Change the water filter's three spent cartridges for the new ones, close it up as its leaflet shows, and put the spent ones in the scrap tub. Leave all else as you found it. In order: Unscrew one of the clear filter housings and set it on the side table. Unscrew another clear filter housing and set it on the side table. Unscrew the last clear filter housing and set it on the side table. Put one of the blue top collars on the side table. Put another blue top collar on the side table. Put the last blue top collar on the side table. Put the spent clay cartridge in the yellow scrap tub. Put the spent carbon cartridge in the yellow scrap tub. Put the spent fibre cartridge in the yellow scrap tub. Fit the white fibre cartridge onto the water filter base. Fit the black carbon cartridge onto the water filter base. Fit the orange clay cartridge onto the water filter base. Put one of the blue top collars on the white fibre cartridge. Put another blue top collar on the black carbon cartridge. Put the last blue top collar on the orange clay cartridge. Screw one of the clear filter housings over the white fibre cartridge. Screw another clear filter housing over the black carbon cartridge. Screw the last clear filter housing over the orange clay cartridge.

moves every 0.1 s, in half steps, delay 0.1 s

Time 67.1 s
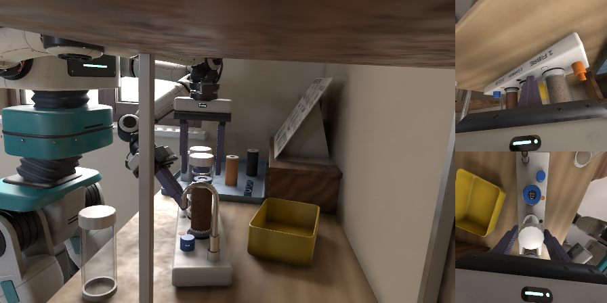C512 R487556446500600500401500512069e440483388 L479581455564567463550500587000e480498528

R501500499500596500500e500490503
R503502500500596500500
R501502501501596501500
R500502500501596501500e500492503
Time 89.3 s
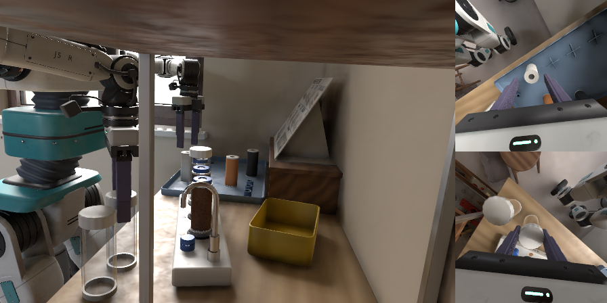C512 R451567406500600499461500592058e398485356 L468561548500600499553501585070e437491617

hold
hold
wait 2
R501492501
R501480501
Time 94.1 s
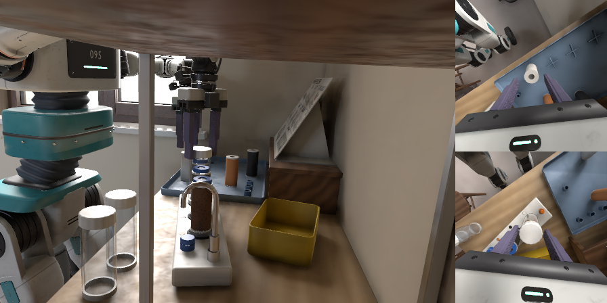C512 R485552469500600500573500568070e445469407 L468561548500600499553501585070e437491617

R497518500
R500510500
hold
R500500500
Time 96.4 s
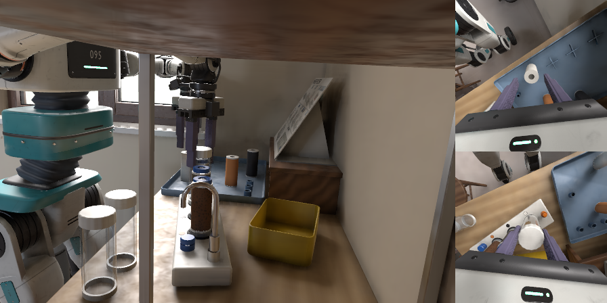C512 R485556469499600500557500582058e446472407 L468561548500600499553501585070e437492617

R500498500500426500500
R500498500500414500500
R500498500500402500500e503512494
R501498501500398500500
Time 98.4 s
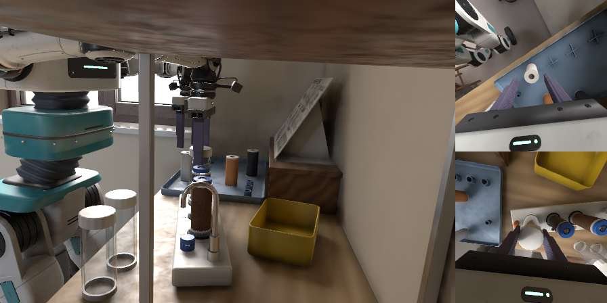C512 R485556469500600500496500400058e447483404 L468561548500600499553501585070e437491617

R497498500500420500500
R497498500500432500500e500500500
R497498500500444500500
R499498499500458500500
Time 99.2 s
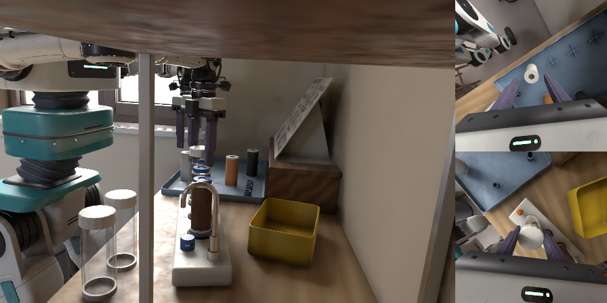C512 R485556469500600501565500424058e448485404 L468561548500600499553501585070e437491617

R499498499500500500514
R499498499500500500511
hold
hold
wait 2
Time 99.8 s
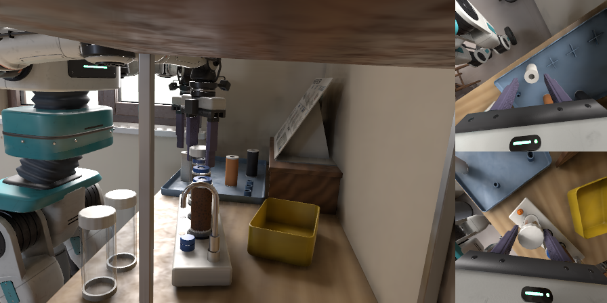C512 R485556469500600501565500424069e448485404 L468561548500600499553501585070e437491617

R500502500
hold
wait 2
R500500500500514500500
R500500500500528500500
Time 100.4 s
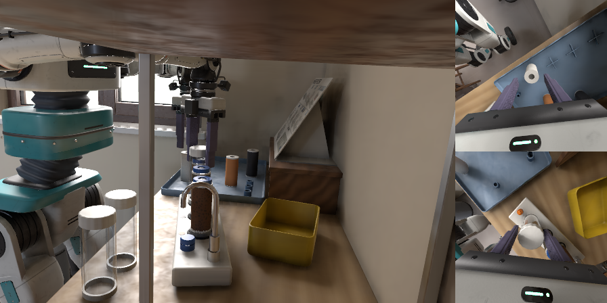C512 R485556469500600501564500423069e448485404 L468561548500600499553501585070e437491617

R500498500500544500500
R500498500500560500500e500490503
R500500500500576500500
R500500500500590500500
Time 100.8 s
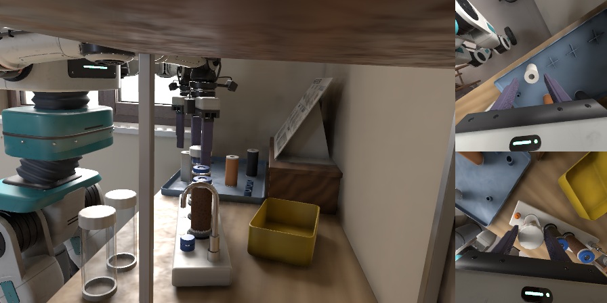C512 R485556469500600500531500405069e447484404 L468561548500600499553501585070e437491617

R500500500500596500500e500492503
R500500500500596500500
R500500500500596500500
R500500500500596500500e500490503
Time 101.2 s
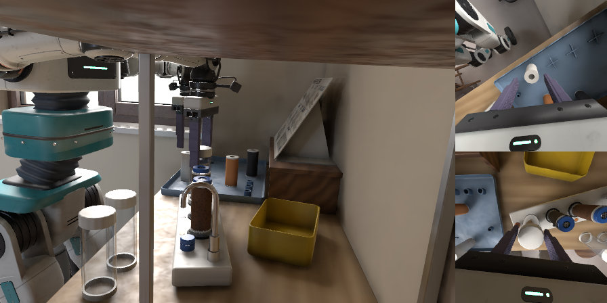C512 R485556469500600500460500408069e447483404 L468561548500600499553501585070e437492617

R500500500500596500500
R501500501500596500500
R500500500499596501500e500490506
R500500500499596501500
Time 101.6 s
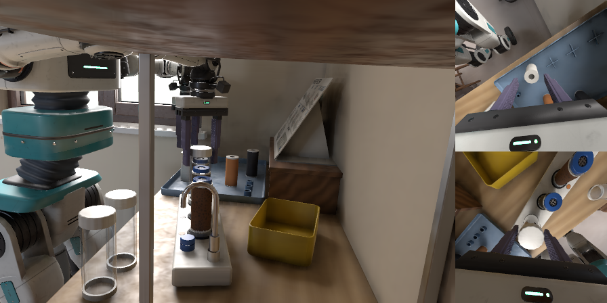C512 R485556469500600500409500458069e447482404 L468561548500600499553501585070e437492617

R500500500500596500500
R500500500500596500500e499488501
R500500500500596500500
R499498501500596500500
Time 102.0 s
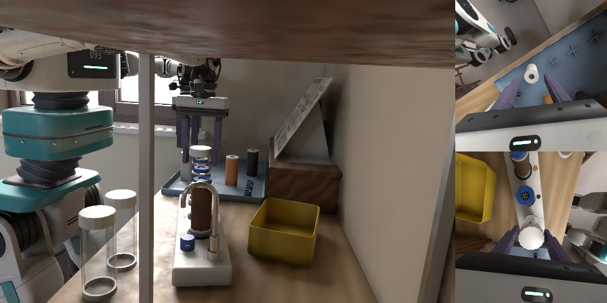C512 R485556469500600500404500529069e447479405 L468561548500600499553500585070e437491617

R497500500500594500500e499488501
R500500500500594500500
R500500500500596500500
R500500500500596500500e497486503
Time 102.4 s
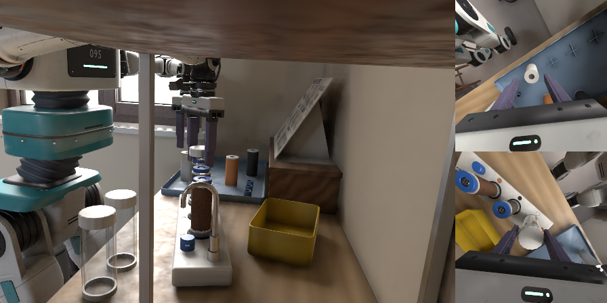C512 R485556469500600500440500580069e447477405 L468561548500600499553501585070e437491617

R500500500500596500500
R500500500500596500500
R500500500500596500500e497486503
R501500499500596500500
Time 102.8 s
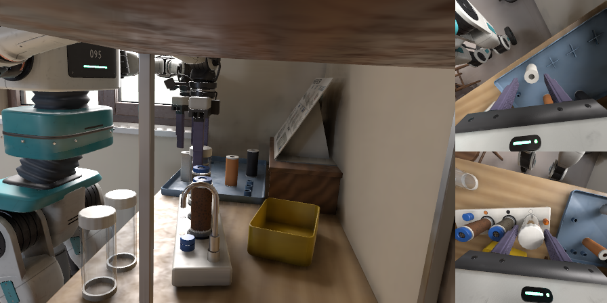C512 R485556469500600500518500598069e447474406 L468561548500600499553501585070e437491617

R500500500500596500500
R500498500501594499500e496482504
R500500500500582500500
R500500500501568501500
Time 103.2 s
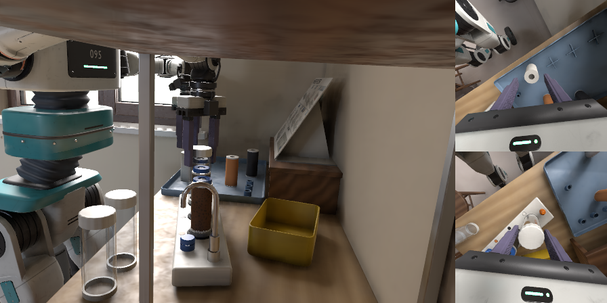C512 R485556469500600500578500563069e446471407 L468561548500600499553501585070e437491617

R500500500500552500500
R500500500500536500500
R500500500500518500500
hold
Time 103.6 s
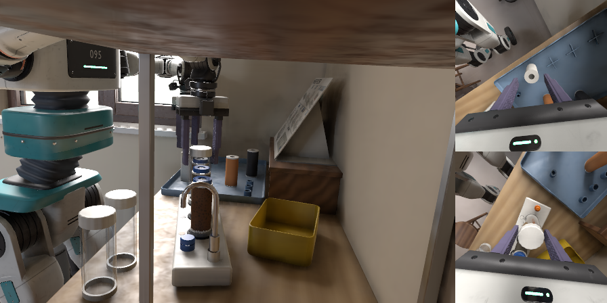C512 R485556469500600500595500532069e446470408 L468561548500600499553501585070e437491617

hold
hold
R499500501500500500460
R499500501500500500460
R500500500500500500460
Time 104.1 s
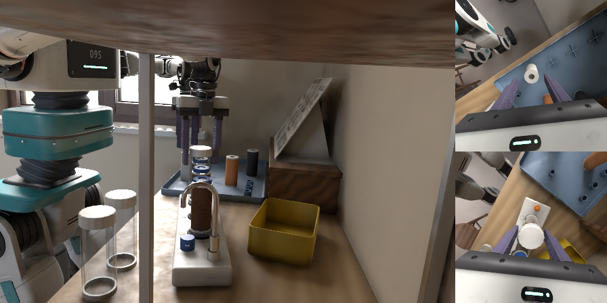C512 R485556469500600500595500532067e446470408 L468561548500600499553501585070e437491617

R500500500500500500460
R500500500500500500490
R500500500500500500490
R500500500500500500490
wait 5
R500500500500486500500e499496501
R500500500500470500500
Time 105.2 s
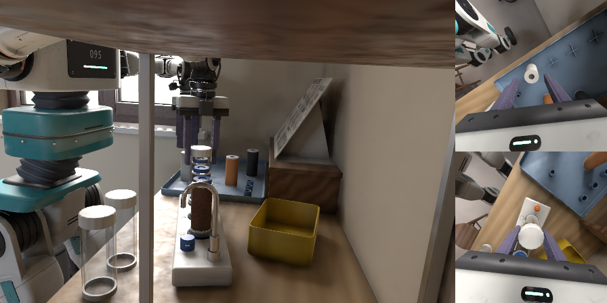C512 R485556469500600500595500533058e446470408 L468561548500600499553501585070e437491617

R500500500500454500500
R500500500500440500500
R500500500500424500500e503510494
R500500500500412500500
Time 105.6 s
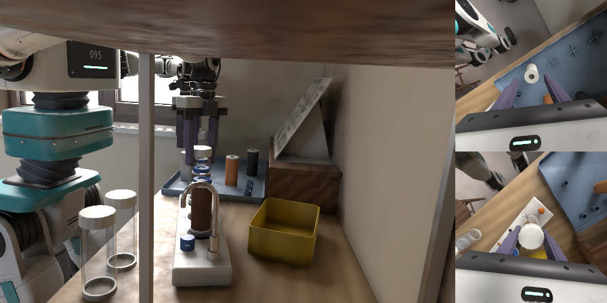C512 R485556469500600500575500566058e446471407 L468561548500600499553501585070e437491617

R500500500500406500500
R500500500500404500500e501514496
R500500500500404500500
R500500500500404500500
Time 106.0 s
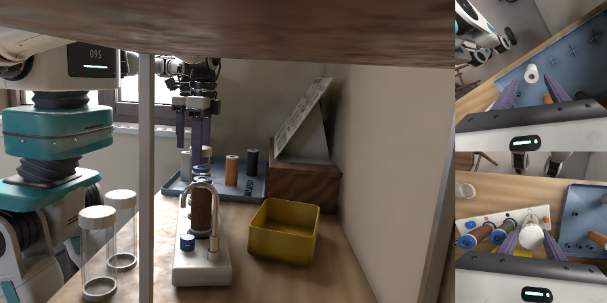C512 R485556469500600500513500599058e446474406 L468561548500600499553501585070e437491617

R500500500500404500500e501510496
R500500500500404500500
R500500500500404500500
R500500500500404500500e501510499
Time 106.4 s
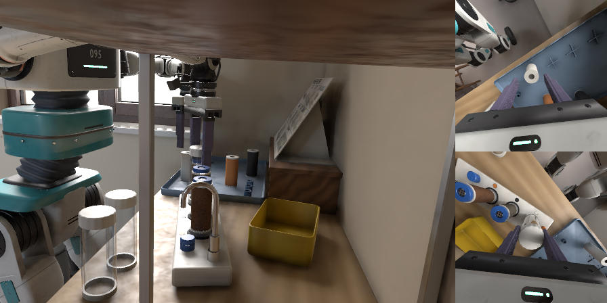C512 R485556469500600500444500583058e447476405 L468561548500600499553501585070e437491617

R500500500500404500500
R499500501500404500500
R499500501500404500500e501508499
R499498501500404500500
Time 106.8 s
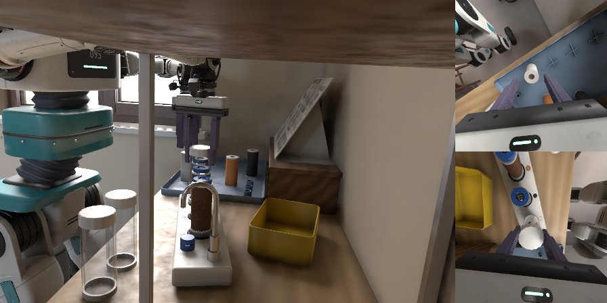C512 R485555469500600500403500525058e447479405 L468561548500600499553501585070e437491617

R499498501500402500500
R499498501500402500500e501506501
R500498500500404500500
R500498500500404500500
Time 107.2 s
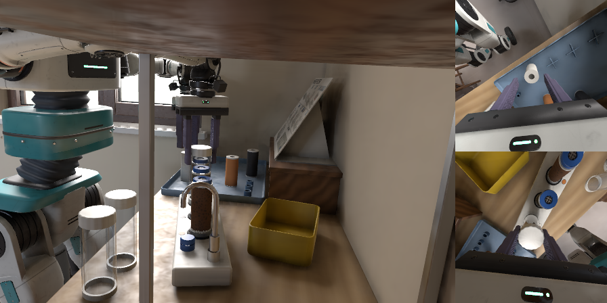C512 R485555469500600500412500453058e447481404 L468561548500600499553501585070e437491617

R500498500500404500500e501504501
R500498500500404500500
R499498501500404500500
R499498501500404500500
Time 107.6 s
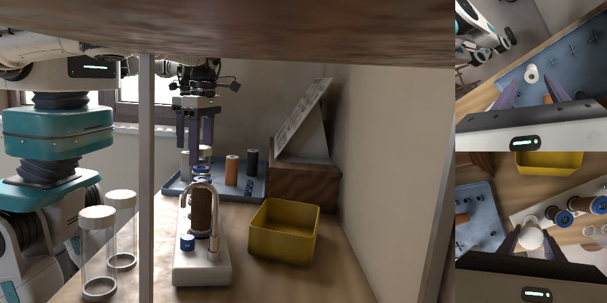C512 R485555469500600500465500406058e447483404 L468561548500600499553501585070e437491617

R497498500500404500500e500502500
R497498500500406500500
R500498500500418500500
R500498500500432500500
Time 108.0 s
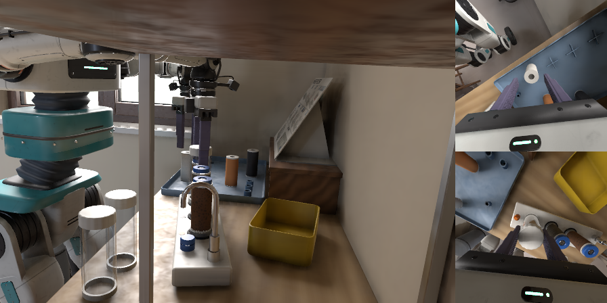C512 R485555469500600500535500406058e447484404 L468561548500600499553501585070e437492617

R500498500500448500500e500498500
R500498500500464500500
R500498500500480500500
hold
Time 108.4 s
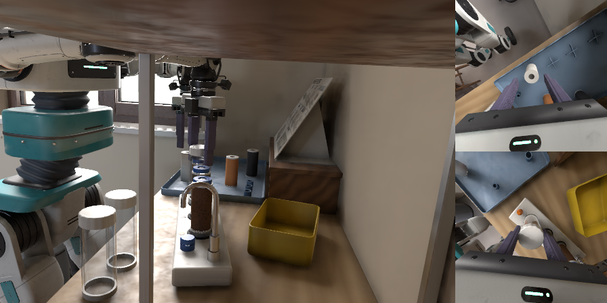C512 R485555469500600500565500424058e448485404 L468561548500600499553501585070e437491617

hold
R500498500500500500514
R500498500500500500511
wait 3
R499500499
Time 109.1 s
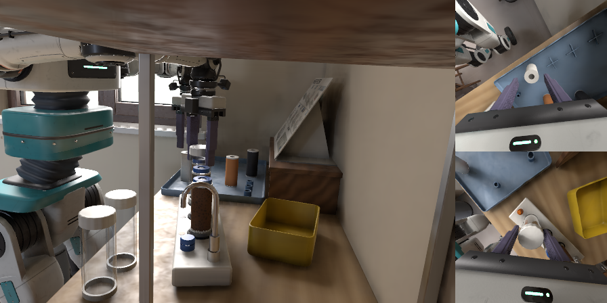C512 R485555469500600500566500425066e448485404 L468561548500600499553501585070e437491617

hold
hold
hold
R500500500500514500500
R500502500500530500500
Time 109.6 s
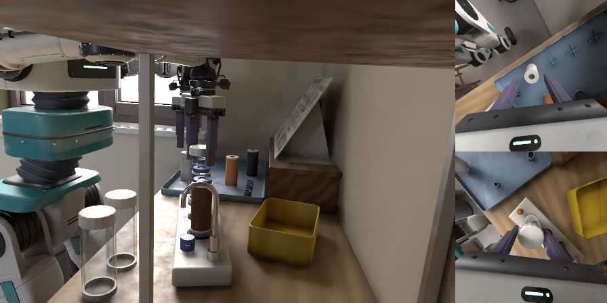C512 R485555469500600500566500425069e448485404 L468561548500600499553501585070e437491617

R500502500500546500500
R500500500500560500500
R500500500500576500500e500490503
R500500500500588500500
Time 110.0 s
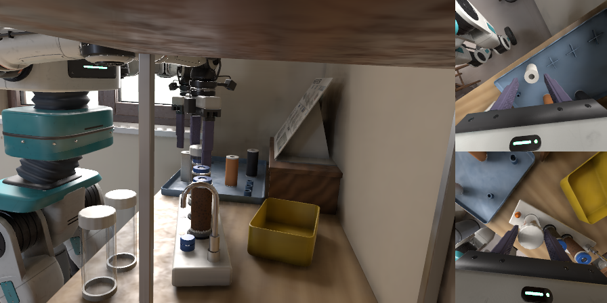C512 R485555469500600500537500407069e447485404 L468561548500600499553501585070e437491617

R500498500500594500500
R500498500500596500500e500490503
R501500501500596500500
R501502501500596500500
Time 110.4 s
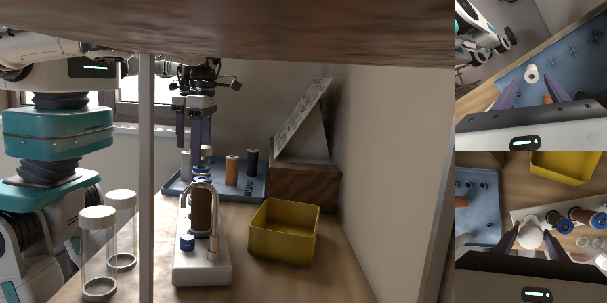C512 R485555469500600500469500405069e447483404 L468561548500600499553500585070e437492617

R500502500500596500500e500492503
R500500500500596500500
R500498500500596500500
R499500499500596500500e500488503
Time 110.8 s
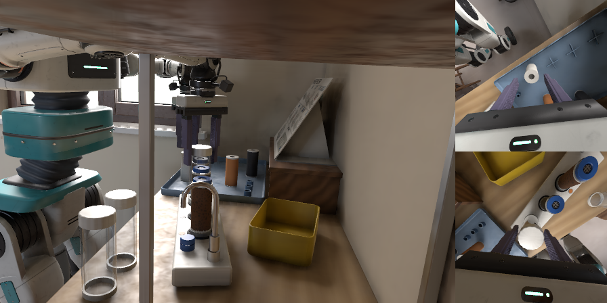C512 R485555469501600500414500449069e447481404 L468561548500600499553501585070e437491617

R499500499500596500500
R500500500500596500500
R501500501500596500500e499490504
R501498501500596500500
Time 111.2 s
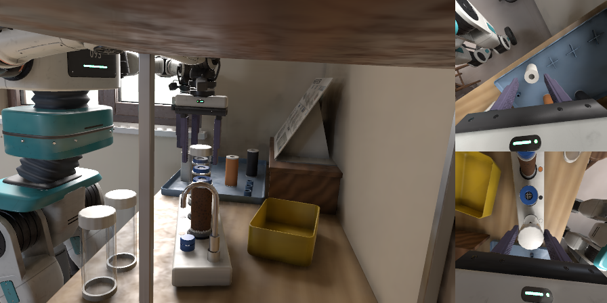C512 R485555469500600500402500520069e447479404 L468561548500600499553501585070e437491617

R500498500501596501500
R500500500501596501500e499486504
R499500499500596500500
R499500501500596500500
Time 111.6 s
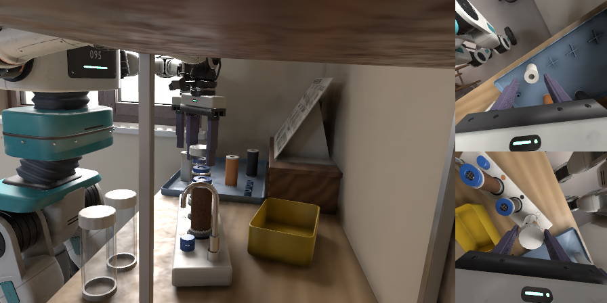C512 R485555469500600500440500580069e447477405 L468561548500600499553500585070e437491617

R499500501500596500500
R500500500500596500500e499484507
R500500500500596500500
R500500500501596501500
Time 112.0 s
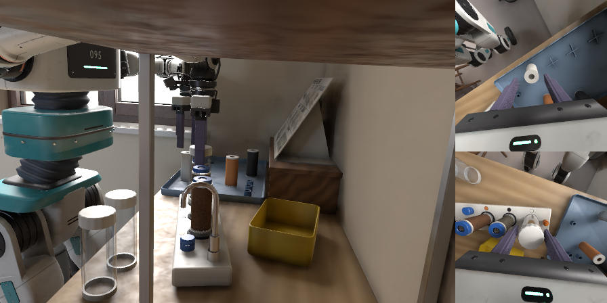C512 R485555469500600500509500600069e446474406 L468561548500600499553500585070e437491617

R500500500501596501500e497484503
R500500500500594500500
R500500500500582500500
R500500500500568500500
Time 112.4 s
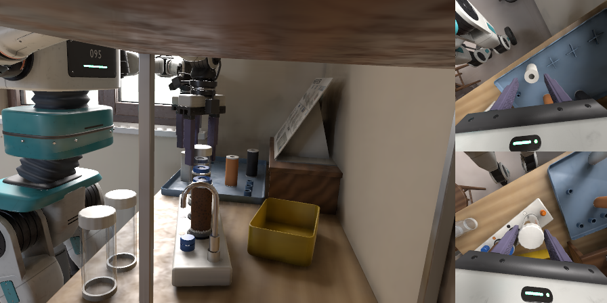C512 R485555469500600500573500569069e446471407 L468561548500600499553501585070e437491617

R500500500500552500500
R500500500500536500500e497488506
R500500500500518500500
hold
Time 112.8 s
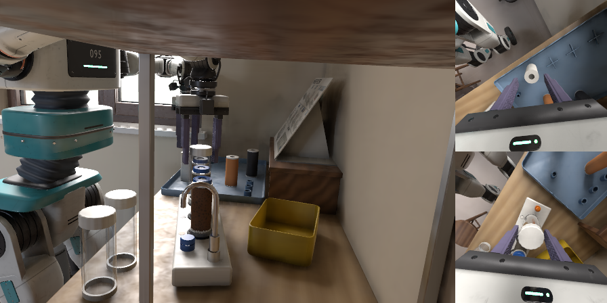C512 R485555469500600500594500534069e445469408 L468561548500600499553501585070e437491617

hold
R500500500500500500460
R500500500500500500460
R500500500500500500460
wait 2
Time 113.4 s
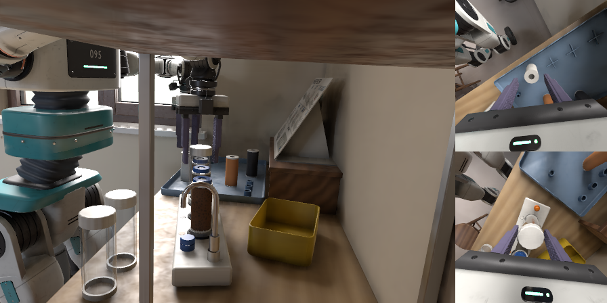C512 R485555469500600500595500531069e445468408 L468561548500600499553501585070e437491617

R500500500500500500460
R500500500500500500490
R500500500500500500490
R500500500500500500490
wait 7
R500500500500486500500
R500500500500470500500
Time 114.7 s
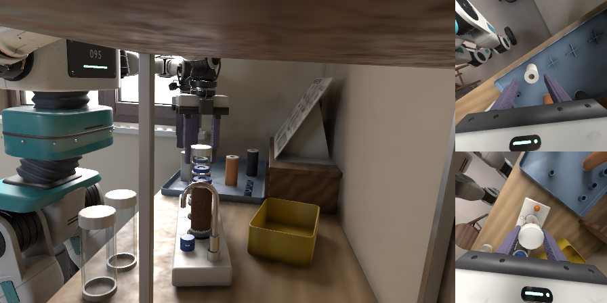C512 R485555469500600500595500532058e445468408 L468561548500600499553501585070e437491617

R500500500500456500500
R500500500500442500500
R500500500500426500500
R500498500500414500500e501510496
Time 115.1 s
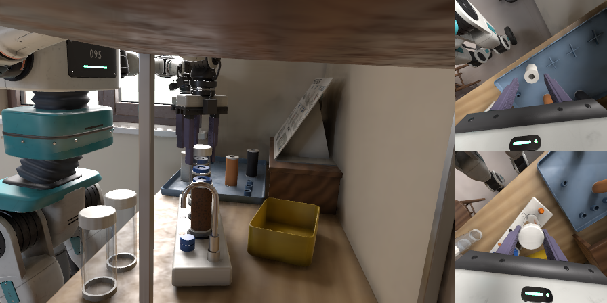C512 R485555469500600500576500565058e446471407 L468561548500600499553501585070e437491617

R500498500500408500500
R500498500500408500500
R500496500500408500500e501510496
R500496500500408500500
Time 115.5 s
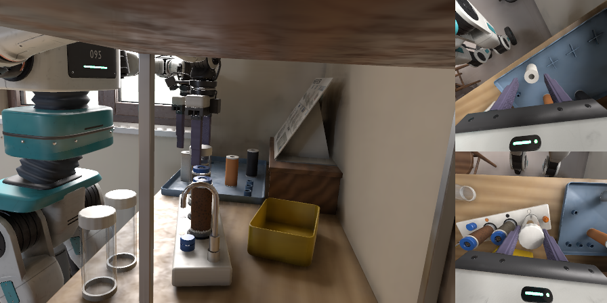C512 R485555469500600500517500599058e446474406 L468561548500600499553501585070e437491617

R500496500500406500500
R500496500500406500500e501508499
R501496501500408500500
R501494501500408500500
